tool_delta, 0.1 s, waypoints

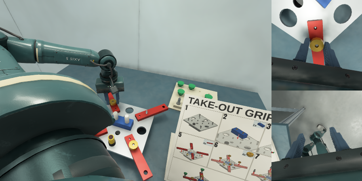R 485 355 -226, 0 100 0, -5 0 -100, 60. L -105 432 438, 0 100 0, -99 0 -12, 33. Base. Head 50 40. Camera 522, 0 64 77, 100 0 0

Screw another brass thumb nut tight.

R500500500500500500500 L500500494500500501510 B500500500 E498499
